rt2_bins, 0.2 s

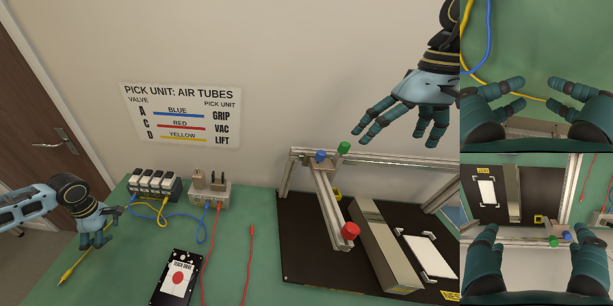R 493 -315 408, 0 0 -100, 0 100 0, 112, tips 19 -66 131, 19 66 131, -19 66 131, -19 -66 131. L 381 422 62, 0 -2 -100, -98 -19 0, 28, tips 19 22 110, 19 -22 110, -19 -22 109, -19 22 109. Base. Camera 139 9 621, 77 7 -63, 9 -100 0

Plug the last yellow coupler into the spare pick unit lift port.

0 128 128 128 128 128 128 0 128 128 128 128 128 128 128 128 128 128 128 128 106 148 128 128 128 205 192 128 128 128 128 128 128 128 128 128 128 128 128 128 128 128
